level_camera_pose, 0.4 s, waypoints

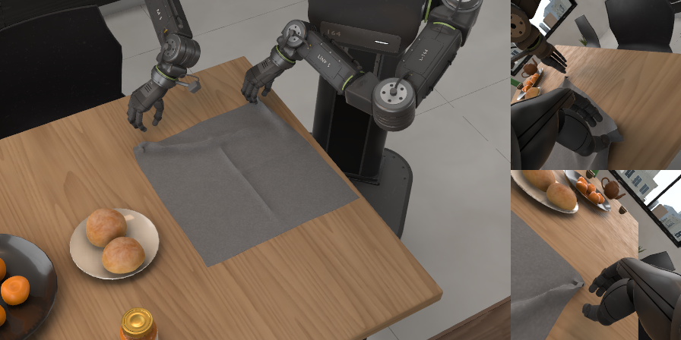R -192 1438 1430, 0 100 0, -85 0 -53, 19, tips 13 25 104, 18 55 105, 3 58 105, -10 57 102, -23 58 92. L 67 1448 1558, 0 100 0, 96 0 29, 21, tips 13 -23 104, 18 -57 105, 4 -57 105, -10 -55 102, -24 -56 92. Camera 1490, 3 74 67, 100 -4 0
R452860608500600500415500447019t500500500i500500500m500500500r500500500l500500500 L517862640500600500596500529021t500500500i500500500m500500500r500500500l500500500

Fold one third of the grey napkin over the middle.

R449866600500600500414500449021t499497501i500501500m500498500 L516867640500600500596500529019t500499500i500502499m500501500r500501500l501500500
